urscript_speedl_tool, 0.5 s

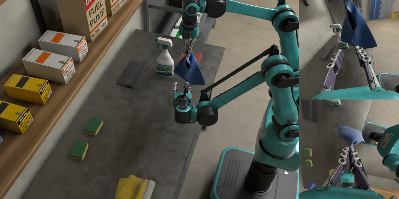R 156 1008 1190, 1 100 0, 95 0 -31, 2. L 130 1139 1096, 6 31 95, 100 -1 -6, 42. Camera 1399, -2 75 66, 100 2 0

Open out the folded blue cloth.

speedl(in_tool([0.001, 0.001, 0.000, 0.00, 0.00, 0.00]), a=5) # right
rq_move(255) # right
speedl(in_tool([0.001, 0.062, 0.055, 0.93, 0.00, -0.29]), a=5) # left
rq_move(179) # left
